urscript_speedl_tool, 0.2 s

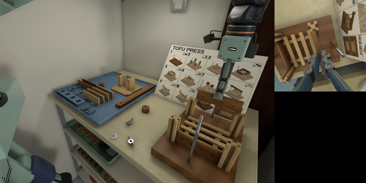R 282 211 405, 2 100 2, 63 -2 77, 7. Base. Camera 382, 1 46 89, 100 -2 0

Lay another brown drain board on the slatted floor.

speedl(in_tool([0.002, 0.002, 0.003, 0.03, 0.00, 0.02]), a=5)
rq_move(255)
set_base([0.000, 0.000, 0.00])
